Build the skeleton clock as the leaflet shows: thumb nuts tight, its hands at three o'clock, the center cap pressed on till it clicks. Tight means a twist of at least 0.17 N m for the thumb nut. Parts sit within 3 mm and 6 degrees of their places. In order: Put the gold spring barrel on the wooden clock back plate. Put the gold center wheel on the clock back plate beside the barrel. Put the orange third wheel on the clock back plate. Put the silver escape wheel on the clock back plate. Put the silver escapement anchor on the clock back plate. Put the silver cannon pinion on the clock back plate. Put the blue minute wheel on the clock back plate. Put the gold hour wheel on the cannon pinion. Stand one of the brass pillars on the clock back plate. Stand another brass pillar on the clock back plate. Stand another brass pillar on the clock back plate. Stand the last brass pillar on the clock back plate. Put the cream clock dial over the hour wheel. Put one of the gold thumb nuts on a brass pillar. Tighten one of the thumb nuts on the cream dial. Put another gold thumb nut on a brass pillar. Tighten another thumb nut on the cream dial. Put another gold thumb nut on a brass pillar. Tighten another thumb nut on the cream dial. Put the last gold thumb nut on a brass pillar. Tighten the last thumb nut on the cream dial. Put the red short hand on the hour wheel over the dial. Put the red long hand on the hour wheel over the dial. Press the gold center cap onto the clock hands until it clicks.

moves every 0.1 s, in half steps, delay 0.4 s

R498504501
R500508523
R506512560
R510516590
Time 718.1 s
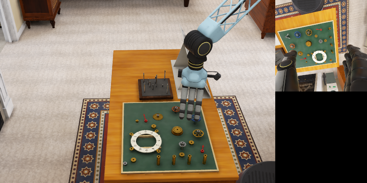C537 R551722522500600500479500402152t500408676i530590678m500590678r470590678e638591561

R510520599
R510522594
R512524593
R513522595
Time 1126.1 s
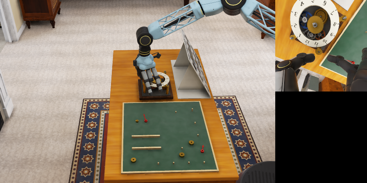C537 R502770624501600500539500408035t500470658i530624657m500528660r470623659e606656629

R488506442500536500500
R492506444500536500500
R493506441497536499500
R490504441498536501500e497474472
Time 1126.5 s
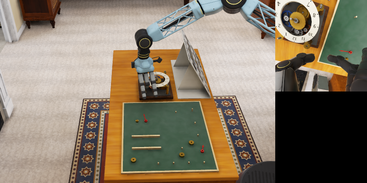C537 R501768612501600500517500401036t500470658i530625657m500528660r470623659e604652622

R489504439500536500500e495476468
R489506439500536500500
R490506441500534500500
R491508442500536500500
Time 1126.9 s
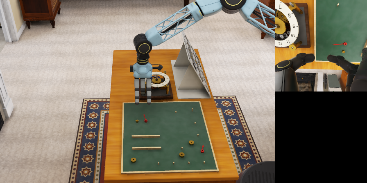C537 R500769602500600499494499400036t500470658i530625657m500528660r470623659e601649615

R489508443499536498500
R488508442499536498500
R489506443500534500500
R491504442500536500500
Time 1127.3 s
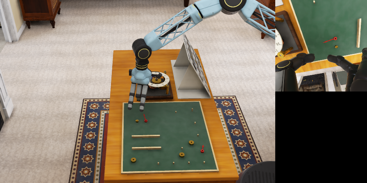C537 R499769590500600500470500405036t500470658i530625657m500528660r470623659e598647607

R493506441498536501500
R489510439498536501500
R490516441500536500500
R488516437500536500500
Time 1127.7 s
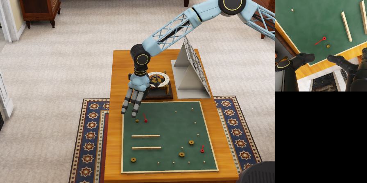C537 R498770578500600499447500415036t500470658i530625657m500528660r470623659e595646598

R489518439500536500500
R489518439500534500500e494492459
R489520439500534500500
R488518437500536500500
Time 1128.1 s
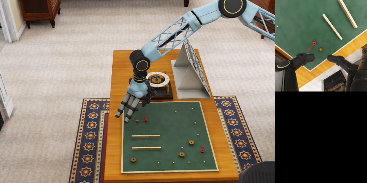C537 R497771566500600499427499432036t500470658i530625657m500528660r470623659e592646588

R488516437500536500500
R489518439501536502500
R489518439499536503500
R492518440500536500500
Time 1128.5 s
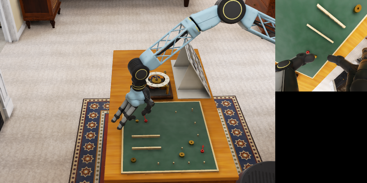C537 R495774554500600499412499452036t500470658i530625657m500528660r470623659e589648579

R492518440500536500500
R491518438500536500500
R488516437500536500500
R490516436500534500500
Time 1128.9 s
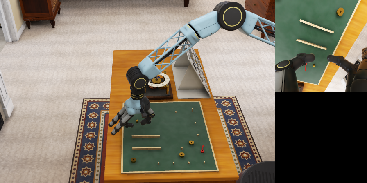C537 R494777540499600499402499480036t500470658i530625657m500528660r470623659e587650569

R490520436500534500500
R489526439501532502500
R487532440499530503500
R488536442499528503500
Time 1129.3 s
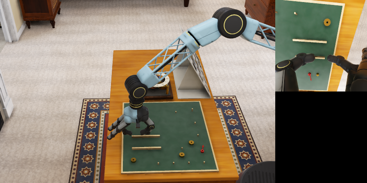C537 R492780527499600500400499505036t500470658i530625657m500528660r470623659e585653558

R488536442500524500500e497520460
R489530446500516500500
R489528455
R493524474
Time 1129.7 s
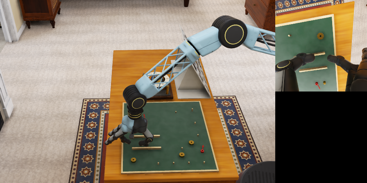C537 R491785516498600500403498524036t500470658i530625657m500528660r470623659e583659548

R498522489
hold
hold
hold
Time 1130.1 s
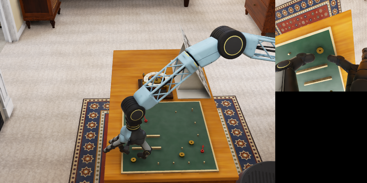C537 R490790506499600500406499533036t500470658i530625657m500528660r470623659e582666542

hold
hold
R496512500
R496520500
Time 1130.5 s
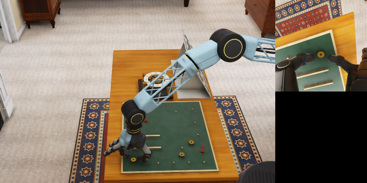C537 R490792505498600500406498533036t500470658i530625657m500528660r470623659e582666541

R496524500
R496524500
R496520500
R497518499
R497510499
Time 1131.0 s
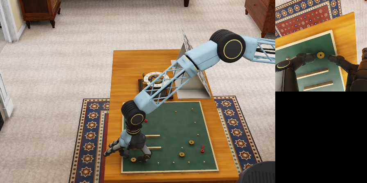C537 R489794505498600500406498533036t500470658i530625657m500528660r470623659e581668541

hold
hold
Rt500502501m500498500r500502498
Rt500505500m500495500
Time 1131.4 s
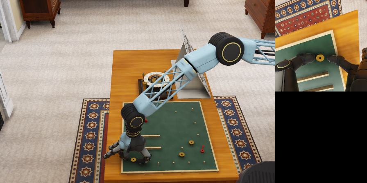C537 R489797505498600500406498533035t500470657i530625657m500528660r470623659e581670541

hold
Rt500504500m500495500
Rm500495500
Rt500502500m500495500
Rt500503500m500495500
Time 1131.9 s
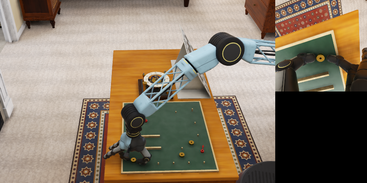C537 R489797505498600500406498533027t500473657i530625657m500524660r470622659e581670541

Rt500500501m500499500
Rt500500499i500499502m500498499r500502498
Rt500501499i500494505m500496498r500498502
R496502500i500493506r500494504
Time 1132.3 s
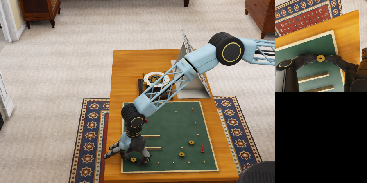C537 R489796505498600500406498533021t500475658i530625657m500520660r470622660e581670541

R496494500t500503499i500492506m500495498r500493505
R496488500i500492506r500494504
R496484500i500492506r500499501
R496482500i500492505m500495498r500502499
R496482500i500492505
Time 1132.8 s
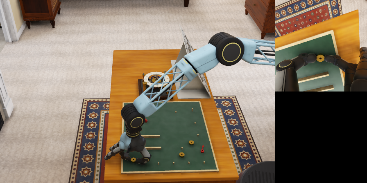C537 R489796505498600500406498533021t500475657i530618662m500519660r470613666e581670541

R498488501i500492505r500501499
R498496501i500493504
hold
Rt500503499i500497502r500497502
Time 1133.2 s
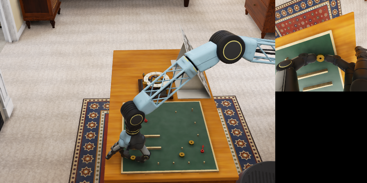C537 R489792505498600500406498533020t500475657i530608669m500518660r470611668e582667541

hold
R499498505
R504472526
R513446553
R520438579
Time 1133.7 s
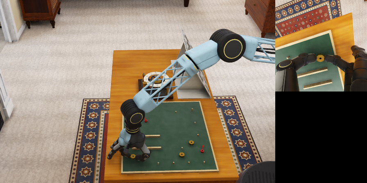C537 R489791505498600500406498533020t500475657i530601673m500518660r470609669e582667541

R527456591
R527468596
R527468596e530428566
R526466598
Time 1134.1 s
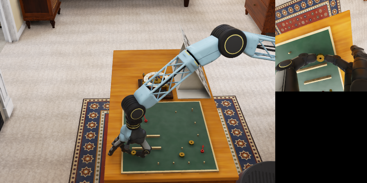C537 R491784512498600500406498533020t500475657i530601674m500518660r470608670e584656547

R524468598
R523470596
R524470595
R525478597501504497500
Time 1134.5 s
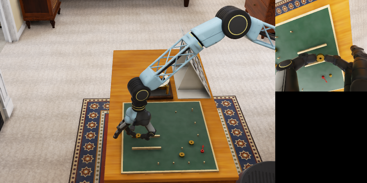C537 R497775533497600500406498533020t500475657i530601674m500518660r470608670e589644560

R528486597501508497500
R528492597501510497500
R525490599502510499500
R525490599502510499500e535464551
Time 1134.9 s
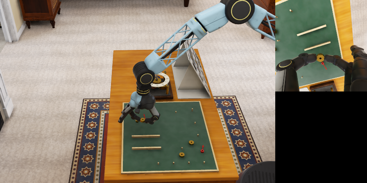C537 R502769550498600500406498533020t500475657i530601674m500518660r470608670e594635571

R525492597500510500500e535466551
R527494596499510498500e534468549
R527494596501510497500
R525494592501508497500
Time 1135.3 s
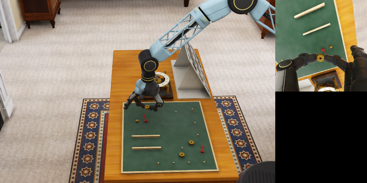C537 R507766570498600501408498539020t500475657i530601674m500518660r470608670e599630581

R523492593502508499500
R524488595500510500500
R527490596500510500500
R530496601
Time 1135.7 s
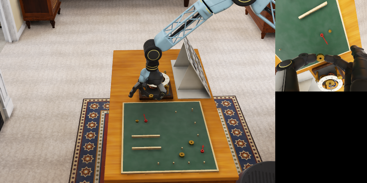C537 R513765589499600501411499545020t500475657i530601674m500518660r470608670e604627590

R532502604
R533502609e538486556
R533502609e541490557
R533500609
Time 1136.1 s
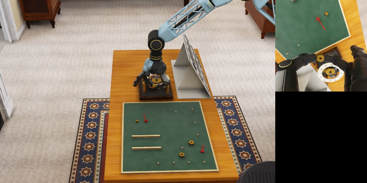C537 R518762608499600501414498551020t500475657i530601674m500518660r470608670e609624599

R531500605
R529500602
R528506597
R522516580
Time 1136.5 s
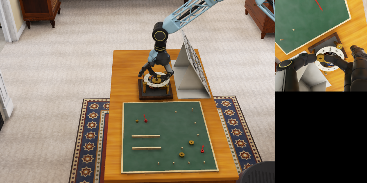C537 R525762629499600501414498551020t500475657i530601674m500518660r470608670e614625610

R513524557
R510530543
R508530540
R508536537
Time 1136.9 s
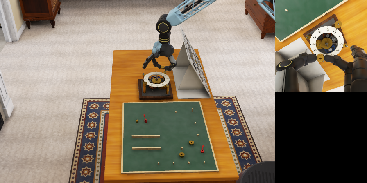C537 R531761649499600501414498551020t500475657i530601674m500518660r470608670e618627619

R504538530
R500534516
R499524505
R497514502
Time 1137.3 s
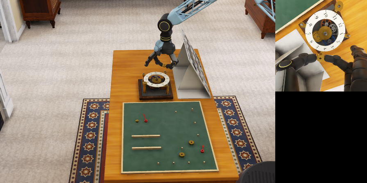C537 R534768659499600501414499551020t500475657i530601674m500518660r470608670e618631624

hold
hold
R497502499
hold
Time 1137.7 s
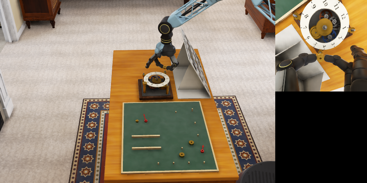C537 R534772661499600501414499551020t500475657i530601674m500518660r470608670e617634625

hold
R501508502
R504514502
R503516501
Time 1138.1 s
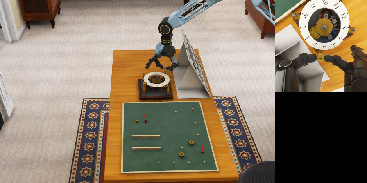C537 R534772661499600501414498551020t500475657i530601674m500518660r470608670e617634625

R498514501
hold
hold
hold
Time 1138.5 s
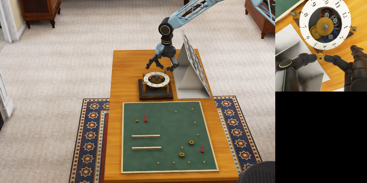C537 R535774662499600501414498551020t500475657i530601674m500518660r470608670e617635626

R497506499
R497508499
R498510501
R498510501
R498512501
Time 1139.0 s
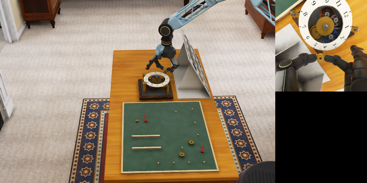C537 R535775662499600501414498551020t500475657i530601674m500518660r470608670e616635626

R497512499
R497510499
R497510499
R498510501
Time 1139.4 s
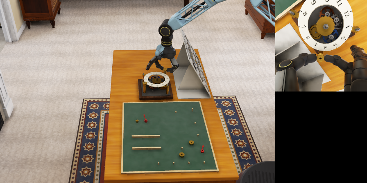C537 R535776662499600501414498551020t500475657i530601674m500518660r470608670e616636626

R498510501
hold
hold
hold
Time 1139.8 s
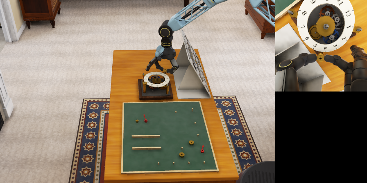C537 R535777662499600501414498551020t500476657i530601674m500519660r470608670e616637626

R498506501500516500500t500504499m500493498r500499500
R498506501500532500500t500506498i500498501m500491497r500498501e504484491
R498506501500540500500i500497501r500496502e500484488
R498506501500540500500r500494503e499484487
R498506501500540500500i500497501m500491496e499484482
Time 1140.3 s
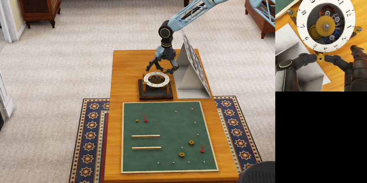C537 R535777662499600501416498554019t500476657i530601674m500518659r470607671e615637626

R498506501500540500500i500497501r500495503e499486482
R498506501499540498500r500495502e499486482
R498506501501540497500e497486483
R498506501502540499500e497484483
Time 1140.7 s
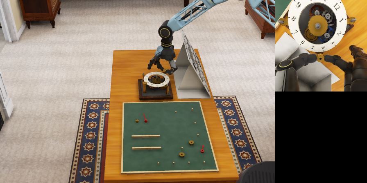C537 R535777662499600502433498575019t500476657i530597675m500518660r470601673e614636623

R498506501500540500500r500498501e499484482
R498506501500540500500e499486482
R498508501500540500500e498488480
R498506501500540500500e498486480
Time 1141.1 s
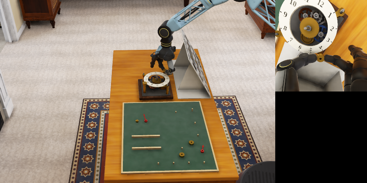C537 R535777661500600502459498591019t500476657i530595676m500518659r470596675e612636620

R498506501500540500500e497486483
R498506501501538497500
R498506501502538499500
R498506501500540500500
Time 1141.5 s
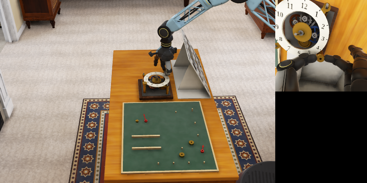C537 R535778661500600502483498598019t500476657i530595676m500518659r470595676e610636617

R498506501500540500500
R498506501500540500500
R498506501500540500500
R498506501500540500500
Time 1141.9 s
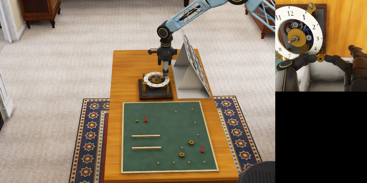C537 R535777661501600502514498599019t500476657i530595676m500518659r470595676e607636614

R498506501499538498500
R498506501502538499500
R498506501502540499500
R500506500500540500500
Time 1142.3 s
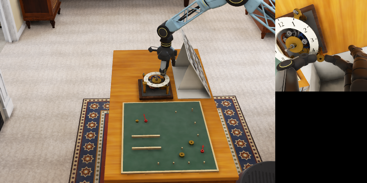C537 R535778661501600501540498592019t500476657i530595676m500518659r470595676e605637611

R498506501500540500500
R498506501500540500500
R498506501499540498500
R498504501499538498500
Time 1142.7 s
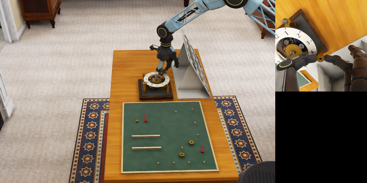C537 R535778661501600501563498577019t500476657i530595676m500518659r470595676e603637607

R498504501500538500500
R498504501500540500500
R498506501500540500500
R498506501502540499500e503490489
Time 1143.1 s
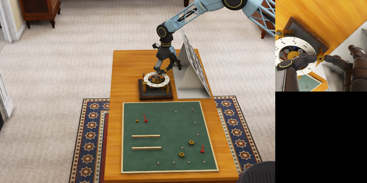C537 R535778661502600500580498560019t500476657i530595676m500518659r470595676e602638605

R498504501502538499500e503488489
R498504501500538500500
R497506502500538500500
R497506502500540500500
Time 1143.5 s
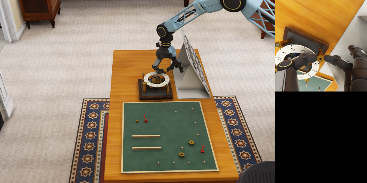C537 R535778661502600500595498532019t500476657i530595676m500518659r470595676e600639602

R497506502500538500500
R497506502500524500500
hold
hold
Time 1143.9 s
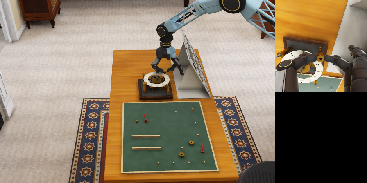C537 R535778661502600500600498509019t500476657i530595676m500518659r470595676e599640600

Rt500504498m500493497
Rt500501499m500497499
Rt500499500m500500501
Rm500501500
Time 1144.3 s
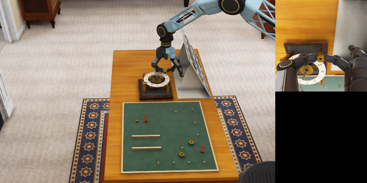C537 R535778661502600500600498498021t500475657i530595676m500519660r470595676e598640599

Rt500499500
Rt500499500m500501499
Rt500497500m500503500
Rt500493501i500510495m500507500r500510495
Rt500494501i500517491r500517491
Rt500498501i500517490r500517490
Ri500516489r500516489
Ri500513490r500514490
